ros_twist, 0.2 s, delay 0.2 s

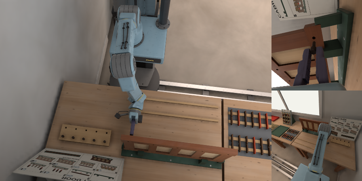R 636 93 76, 100 0 -2, -2 -1 -100, 11. Base. Camera 940 180 1287, -40 -8 -91, -14 99 -2

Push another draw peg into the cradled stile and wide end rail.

twist: {linear: {x: 0.004, y: 0.000, z: 0.000}, angular: {x: 0.00, y: 0.00, z: 0.00}}
gripper: {position: 0.000}
cmd_vel: {linear: {x: 0.000, y: 0.000}, angular: {z: 0.00}}
